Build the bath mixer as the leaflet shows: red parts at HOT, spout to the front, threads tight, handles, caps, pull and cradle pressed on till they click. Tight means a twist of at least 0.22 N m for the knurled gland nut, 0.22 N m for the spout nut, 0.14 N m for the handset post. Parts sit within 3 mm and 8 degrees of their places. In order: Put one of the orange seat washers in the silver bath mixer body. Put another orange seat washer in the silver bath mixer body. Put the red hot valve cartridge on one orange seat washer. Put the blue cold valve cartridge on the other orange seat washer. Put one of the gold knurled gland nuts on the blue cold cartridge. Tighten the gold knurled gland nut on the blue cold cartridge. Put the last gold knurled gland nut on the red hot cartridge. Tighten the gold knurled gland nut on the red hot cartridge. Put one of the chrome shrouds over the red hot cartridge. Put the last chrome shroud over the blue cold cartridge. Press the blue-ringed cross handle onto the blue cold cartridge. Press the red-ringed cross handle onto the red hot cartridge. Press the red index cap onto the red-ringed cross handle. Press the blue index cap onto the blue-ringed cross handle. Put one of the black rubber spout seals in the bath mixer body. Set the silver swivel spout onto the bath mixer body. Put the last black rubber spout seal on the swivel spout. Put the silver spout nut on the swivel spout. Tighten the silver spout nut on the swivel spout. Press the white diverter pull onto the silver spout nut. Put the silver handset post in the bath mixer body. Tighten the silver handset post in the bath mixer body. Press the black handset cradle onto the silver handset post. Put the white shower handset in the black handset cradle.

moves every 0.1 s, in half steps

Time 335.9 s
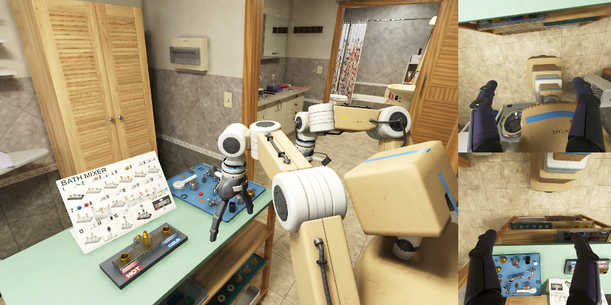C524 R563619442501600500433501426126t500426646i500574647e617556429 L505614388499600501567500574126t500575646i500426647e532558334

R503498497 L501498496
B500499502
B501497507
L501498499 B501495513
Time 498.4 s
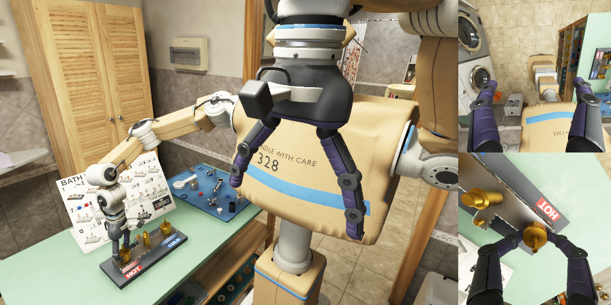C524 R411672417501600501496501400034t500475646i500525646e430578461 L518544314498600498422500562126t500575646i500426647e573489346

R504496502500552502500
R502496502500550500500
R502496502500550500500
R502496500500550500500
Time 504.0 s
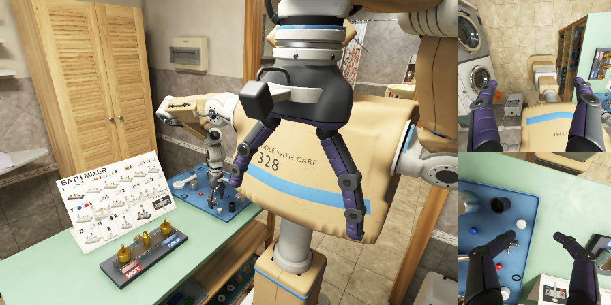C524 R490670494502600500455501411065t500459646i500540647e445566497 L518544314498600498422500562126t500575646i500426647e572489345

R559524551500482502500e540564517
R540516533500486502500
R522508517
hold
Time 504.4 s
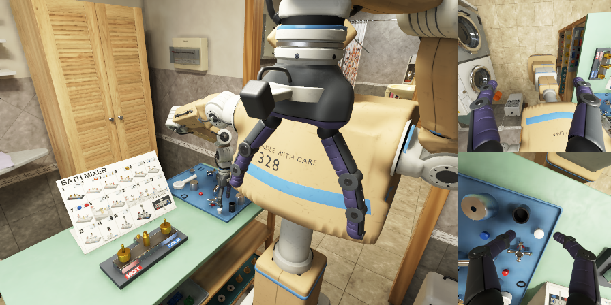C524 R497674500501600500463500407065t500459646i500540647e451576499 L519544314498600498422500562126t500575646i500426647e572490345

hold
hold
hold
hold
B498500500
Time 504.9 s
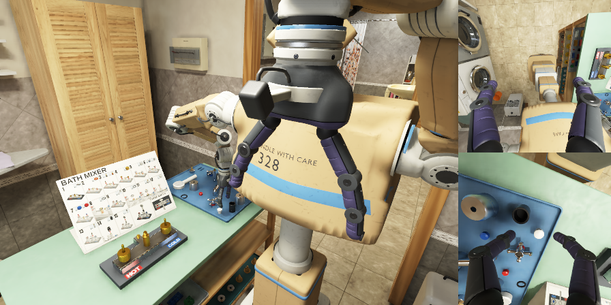C524 R497674500501600500462500407065t500459646i500540647e452576499 L518544314498600498422500562126t500575646i500426647e572489345

B488500501
B473501502
B460501502
B452501503
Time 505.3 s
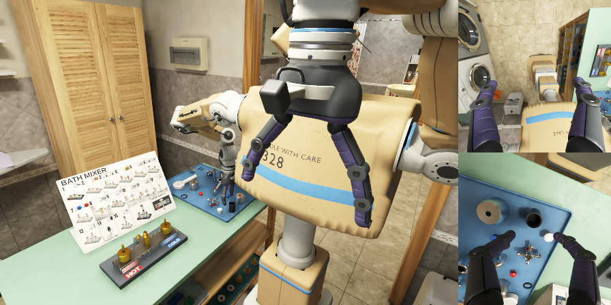C524 R503674507501600500463501407065t500459646i500540647e458577507 L525544321499600498422500562126t500575646i500426647e580489354

B450501503
B457501502
B469501502
hold
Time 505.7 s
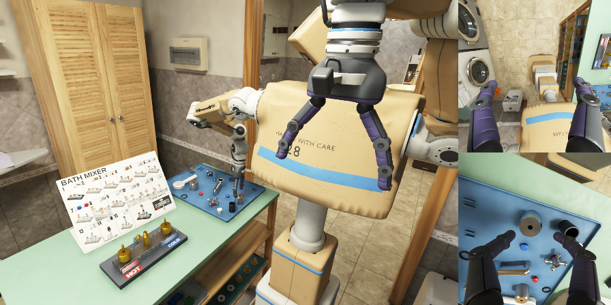C524 R514674522500600500464500407065t500459646i500540647e468576519 L539544336498600498421500561126t500575646i500426647e591490367

hold
hold
hold
hold
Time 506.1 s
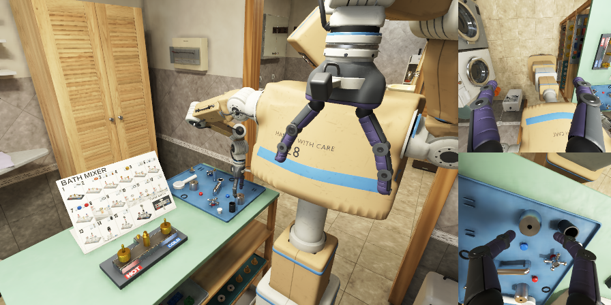C524 R514674521501600500464501407065t500459646i500540647e469576520 L537545334499600498421500561126t500575646i500426647e591490368

hold
hold
hold
hold
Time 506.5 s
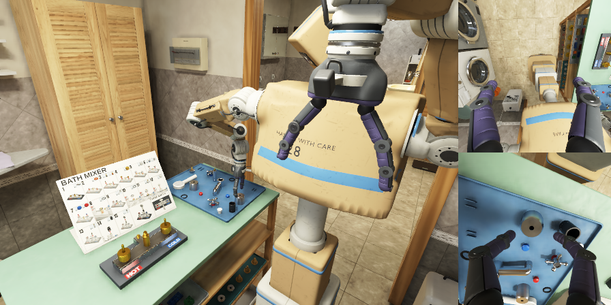C524 R514674521501600500464500407065t500459646i500540647e469576520 L538544335498600498421500561126t500575646i500426647e591489368

hold
R509506505
R513518509502502500500
R511530505
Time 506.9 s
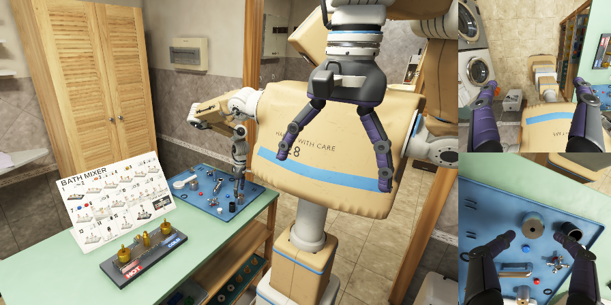C524 R515676522501600501463501407065t500459646i500540647e470578520 L538544335498600498421500561126t500575646i500426647e591489368

R506538501t500505500i500495500
R504534500t500504500i500494500
R502528500t500504500i500496500
R502514502t500505499i500493499
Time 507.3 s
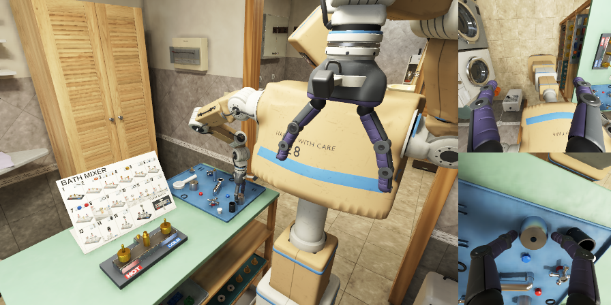C524 R515684522501600501463501407057t500463646i500536647e471583519 L538544335498600498421500561126t500575646i500426647e591490368

Rt500501500i500499500
Ri500501500
Rt500505500i500496500
Rt500510500i500495500
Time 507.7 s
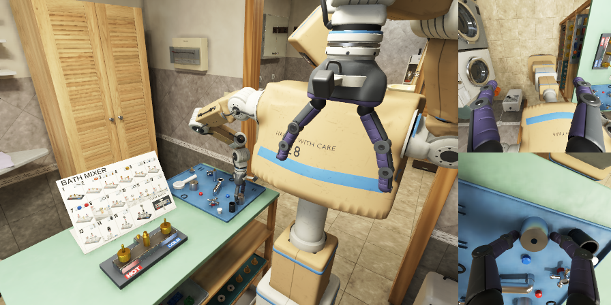C524 R516684522501600501463501407049t500467646i500533646e472583519 L538544335498600498421500561126t500575646i500426647e591489368

Rt500505500
Rt500501500
Rt500506498i500487497
Rt500512497i500480495
Rt500513497i500479495
Rt500514497i500479495
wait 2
R500480498t500514496
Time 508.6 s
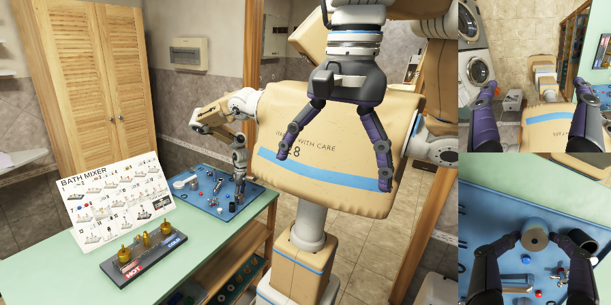C524 R516684522501600501463501407046t500469646i500531646e472583519 L538544335498600498421500561126t500575646i500426647e591489368

R495460494
R482442482
R466432465498498500500
R450434445498496500500
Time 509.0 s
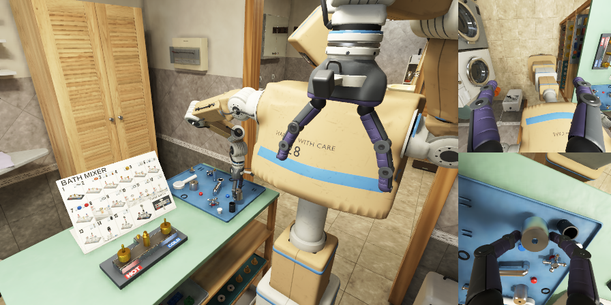C524 R511673518501600501463502407046t500469646i500531646e466573519 L538544335498600498421500561126t500575646i500426647e591489368

R441448434498496500500
R434460429500496500500
R430468425498494500500
R427470423498494500500
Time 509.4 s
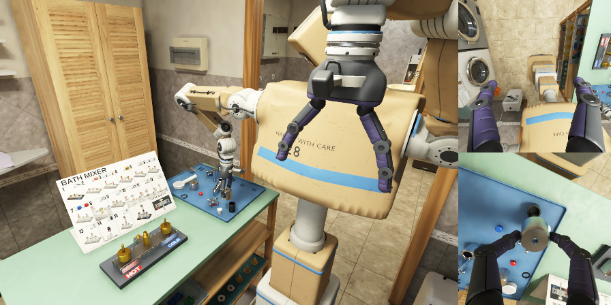C524 R497664503501600501467501406046t500469646i500531647e459554516 L538544335498600498421500561126t500575646i500426647e591489368

R429470423
R428470425500496500500
R426470428500494500500
R424472428500494500500
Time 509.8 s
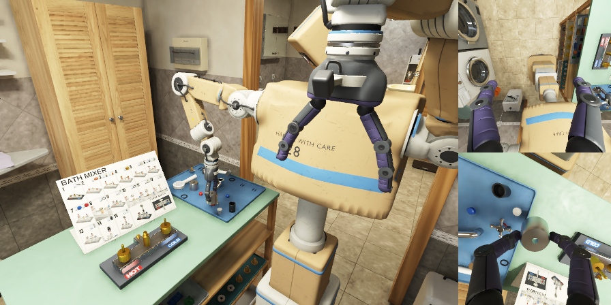C524 R481659486501600500470500404046t500469646i500531647e458543514 L538544335498600498421500561126t500575646i500426647e592489368

R424474426502496500500
R423476424502496500500
R421478424502496500500
R423480424502496500500
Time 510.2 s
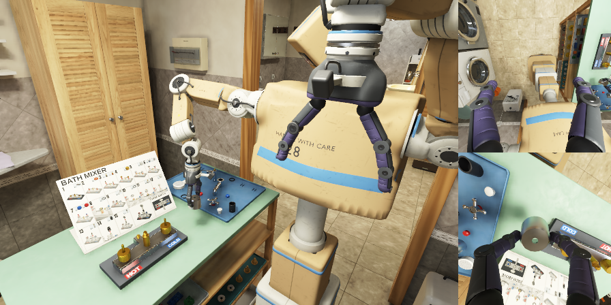C524 R464654470501600501474501404046t500469646i500531647e456549511 L538544335498600498421500561126t500575646i500426647e592489368

R425480422500496502500
R425480422500494502500
R428484425e475568440
R432488427502496500500e470542429
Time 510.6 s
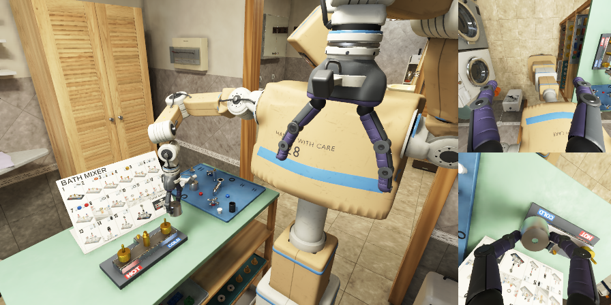C524 R447650453501600500477501403046t500469646i500531647e451564503 L538544335498600498421500561126t500575646i500426647e592489368

R436490428502494500500e470518425
R432492429500494502500e471504421
R424494426500494504500e472496410
R423496424500494502500e477494404
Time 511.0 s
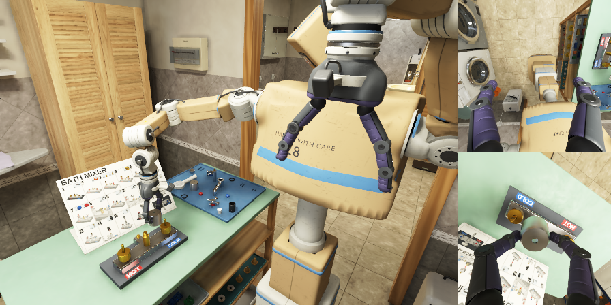C524 R432649438502600501480501402046t500469646i500531647e445566486 L538544335498600498421500561126t500575646i500426647e592489368

R425498422500494502500e483486395
R429498423500494504500e488478387
R432498429500494504500e500476385
R446506446e509486400
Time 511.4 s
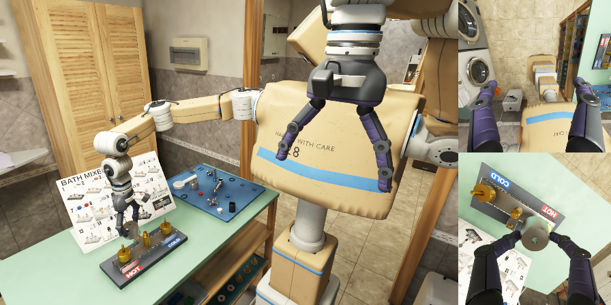C524 R416649421503600501484502401046t500469646i500531647e443562462 L538544335498600498421500561126t500575646i500426647e592489368

R468518467e512500428
R484524486500498504500e511510455
R496520496e510512477
R502510500
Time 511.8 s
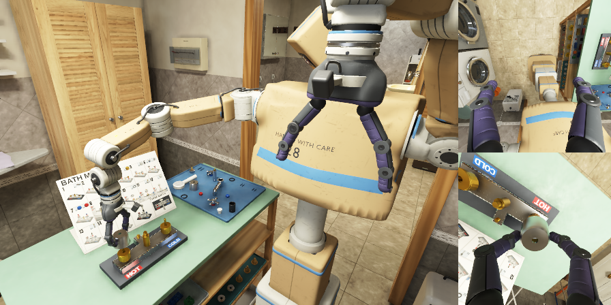C524 R411654417502600501485502401046t500469646i500531647e445562452 L538544335498600498421500561126t500575646i500426647e592489368

hold
R504498502500500502500
hold
hold
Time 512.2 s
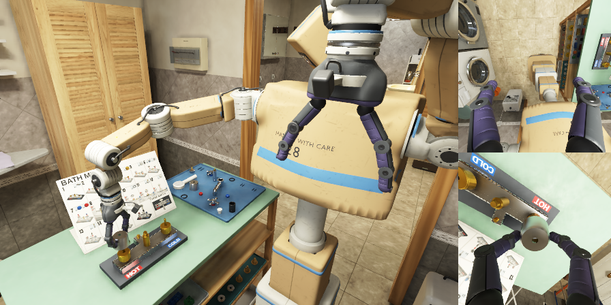C524 R411654417501600501485501401046t500469646i500531647e445563452 L538544335498600498421500561126t500575646i500426647e592489368

hold
hold
R506496501
R508496503
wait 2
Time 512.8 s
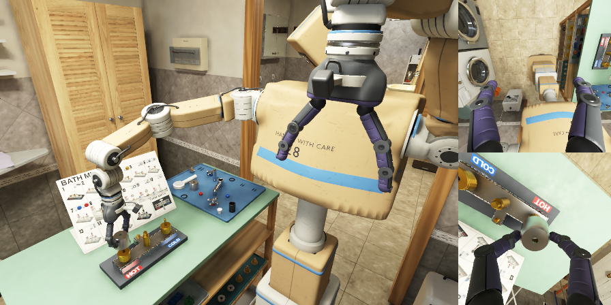C524 R411654417501600501485501401046t500469646i500531647e445563453 L538544335498600498421500561126t500575646i500426647e592489368

hold
R504506504
R503518508
R503530506
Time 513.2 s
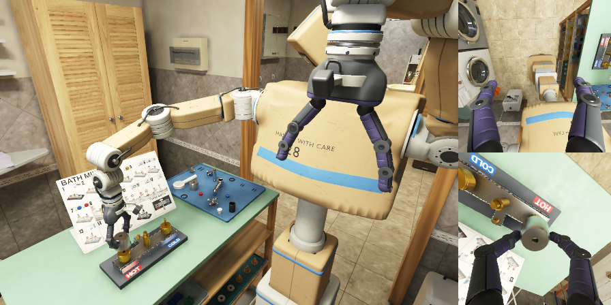C524 R411657417501600501485502401046t500469646i500531647e445564453 L538544335498600498421500561126t500575646i500426647e592489368

R504534502
R504526502
R504514502
R504504502
